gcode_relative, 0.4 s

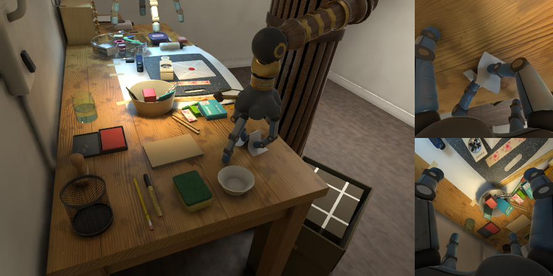R 583 73 277, 0 0 -100, 0 100 0, 195, tips 0 -110 179, 109 0 179, 0 109 179, -109 0 179. L 381 484 20, 0 0 -100, 42 -91 0, 22, tips 0 23 175, 116 0 177, 0 -19 174, -124 0 174. Camera 754 1012 489, -32 -74 -60, -93 36 5

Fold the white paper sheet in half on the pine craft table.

T2 G91 G1 X-0.6 Y1.6 Z3.4 A0.0 B0.0 C0.0 S17.7
T2 M100 (thumb) 0.0 -1.9 0.4
T2 M100 (middle) 0.0 1.2 0.0
